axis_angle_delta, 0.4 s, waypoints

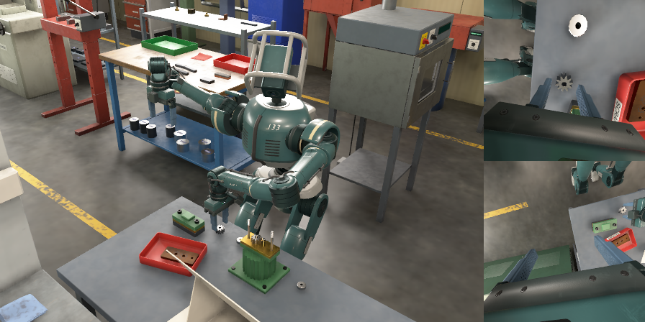R 308 -330 1165, 0 0 -100, 0 100 0, 110. L 341 -9 840, 0 0 -100, 100 1 0, 48. Base. Camera 1287 913 1867, -66 -57 -50, -65 76 0

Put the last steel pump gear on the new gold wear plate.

right position: 0.0 0.0 0.0
left position: 0.0 -0.2 -2.8; rotation: -0.03 -0.06 -1.00 0.8
base: 0.0 0.0 0.0
